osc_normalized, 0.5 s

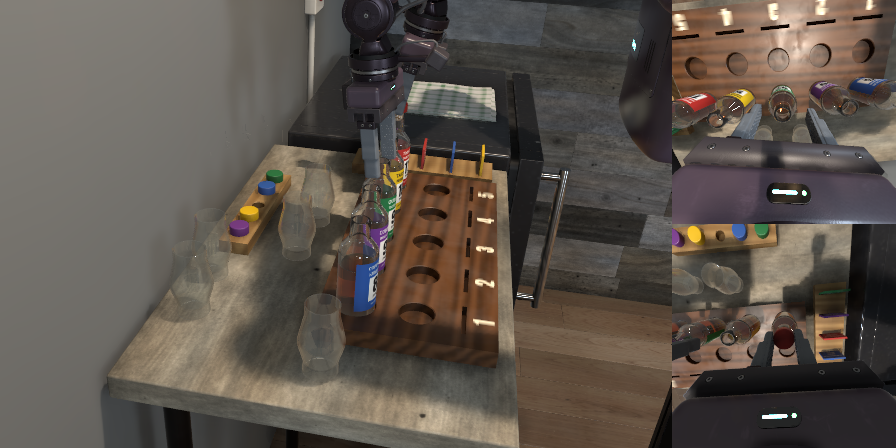R 446 -203 1035, 21 -1 -98, 0 -100 1, 29. L 449 -17 1012, -14 3 -99, 18 98 0, 64. Base. Camera 351 894 1414, 15 -86 -49, -98 -19 4

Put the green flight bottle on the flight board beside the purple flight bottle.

[0.000, -0.001, -0.061, 0.000, 0.000, 0.000, 1.00, 0.000, 0.000, 0.000, 0.000, 0.000, 0.000, -0.16, 0.000, 0.000, 0.000]
